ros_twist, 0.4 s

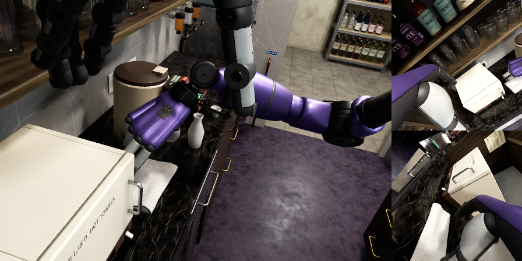R 751 -451 1005, 33 -7 -94, 31 95 4, 142, tips 26 -3 218, 41 167 220, 11 165 219, -17 70 115, -37 69 104. L 561 -38 1507, 0 0 -100, -100 0 0, 168, tips 26 18 216, 37 -182 218, 7 -183 219, -22 -184 213, -49 -181 180. Camera 442 299 1671, 17 -82 -54, -95 -28 12

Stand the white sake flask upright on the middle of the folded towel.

right_twist: {linear: {x: -0.018, y: -0.010, z: 0.027}, angular: {x: 0.04, y: 0.18, z: -0.30}}
right_gripper: {position: 0.135}
right_thumb: {thumb_x: 0.000, thumb_y: 0.012, thumb_z: 0.002}
right_index: {index_x: 0.000, index_y: -0.008, index_z: 0.003}
right_middle: {middle_x: 0.000, middle_y: -0.007, middle_z: 0.000}
right_ring: {ring_x: 0.000, ring_y: 0.003, ring_z: -0.008}
right_little: {little_x: 0.002, little_y: 0.000, little_z: -0.008}
left_twist: {linear: {x: 0.000, y: 0.000, z: 0.000}, angular: {x: 0.00, y: 0.00, z: 0.00}}
left_gripper: {position: 0.168}
left_thumb: {thumb_x: 0.000, thumb_y: 0.000, thumb_z: 0.000}
left_index: {index_x: 0.000, index_y: 0.000, index_z: 0.000}
left_middle: {middle_x: 0.000, middle_y: 0.000, middle_z: 0.000}
left_ring: {ring_x: 0.000, ring_y: 0.000, ring_z: 0.000}
left_little: {little_x: 0.000, little_y: 0.000, little_z: 0.000}
